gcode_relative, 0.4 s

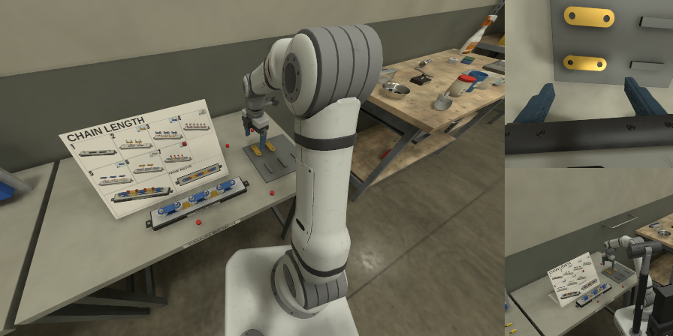R 559 87 955, 0 0 -100, -85 -52 1, 92. Base. Camera 1 144 1434, 64 -5 -77, -8 -100 0

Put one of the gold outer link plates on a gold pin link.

G91 G1 X9.7 Y-5.7 Z-30.6 A-0.2 B0.1 C-7.1 S91.8
